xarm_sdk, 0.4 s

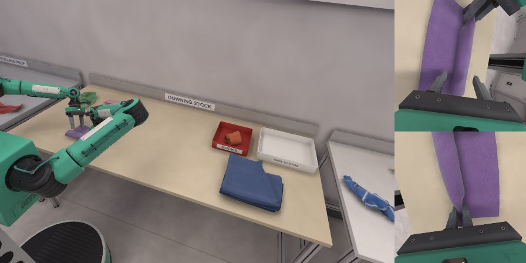R 536 -61 27, -6 20 -98, 100 -3 -7, 10. L 564 107 59, -51 -31 -81, -85 3 52, 64. Base. Camera -236 -860 901, 76 18 -62, 29 -96 7
right.set_servo_cartesian([535.5, -60.8, 27.1, -175.7, -11.6, 87.2])
right.set_gripper_position(79)
left.set_servo_cartesian([564.4, 106.9, 58.6, 147.0, -16.2, -81.8])
left.set_gripper_position(492)
base.move(0.0, 0.0, 0.0)

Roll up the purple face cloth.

right.set_servo_cartesian([539.5, -60.0, 29.1, -163.8, -11.1, 84.8])
right.set_gripper_position(52)
left.set_servo_cartesian([567.7, 108.6, 65.2, 158.8, -16.3, -85.2])
base.move(0.0, 0.1, 0.0)
